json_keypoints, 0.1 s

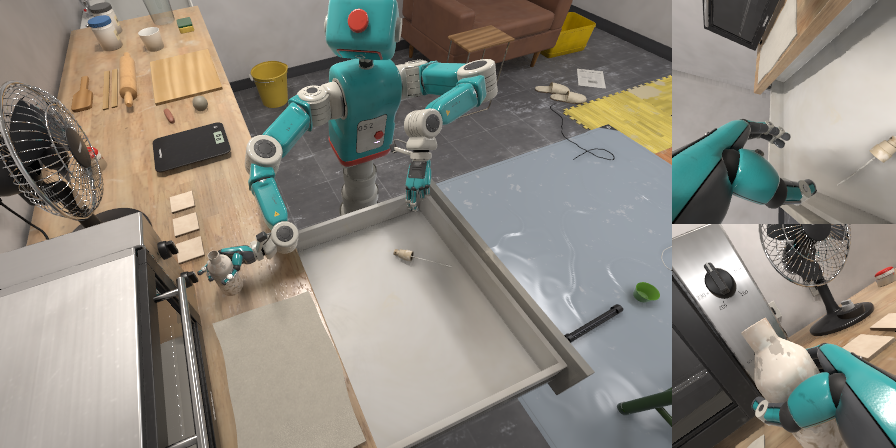R 413 -497 985, 70 -71 -5, -71 -70 7, 33, tips 13 8 81, 15 62 84, 2 40 82, -8 47 80, -18 52 72. L 400 -37 994, 17 17 -97, -71 70 -1, 42, tips 10 -5 82, 15 -57 83, 4 -57 82, -7 -27 44, -14 -26 39. Camera 857 -378 1588, -61 19 -77, 37 93 -6
{"right": {"points": [328.6, -411.7, 991.1, 431.7, -478.2, 983.4, 394.0, -515.7, 987.0], "thumb": [13.0, 7.8, 81.4], "index": [15.0, 62.0, 84.2], "middle": [2.4, 40.0, 82.1], "ring": [-8.4, 47.3, 79.5], "little": [-17.6, 51.7, 72.1]}, "left": {"points": [379.4, -57.5, 1110.5, 378.3, -15.6, 993.8, 422.4, -59.3, 994.2], "thumb": [9.6, -4.9, 82.1], "index": [15.5, -57.1, 82.9], "middle": [4.0, -56.7, 82.4], "ring": [-6.7, -26.6, 43.5], "little": [-14.4, -25.7, 39.1]}}

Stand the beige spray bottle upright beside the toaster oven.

{"right": {"points": [328.9, -412.2, 987.5, 433.3, -477.4, 979.8, 393.1, -517.4, 983.7], "thumb": [7.1, 2.3, 81.9], "index": [13.9, 72.5, 79.7], "middle": [2.4, 54.0, 82.1], "ring": [-8.4, 53.8, 80.6], "little": [-17.2, 52.8, 72.1]}, "left": {"points": [379.6, -57.9, 1110.6, 378.3, -15.7, 994.0, 422.8, -59.7, 994.3], "thumb": [9.7, -4.1, 82.0], "index": [15.4, -57.5, 83.0], "middle": [4.0, -57.2, 82.5], "ring": [-7.0, -26.6, 43.0], "little": [-14.2, -25.8, 39.1]}}
